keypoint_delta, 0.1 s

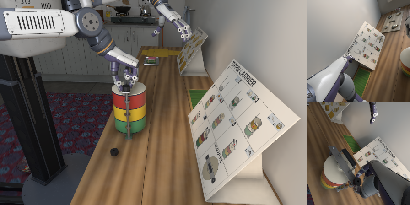R -88 260 604, 0 100 0, 90 0 43, 11, tips 12 28 125, 19 63 125, 6 45 69, -10 42 62, -22 40 56. L 63 160 854, 0 100 0, -75 0 66, 96, tips 15 35 108, 21 -128 108, 4 -128 109, -12 -129 106, -31 -124 85. Base. Camera 473, 0 47 88, 100 -1 0

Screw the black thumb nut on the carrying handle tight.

R500500500510500505490500495t507511497i498491497m500500499r500500500l500500500 L500500500t500500500m500500500r500500500l500500499
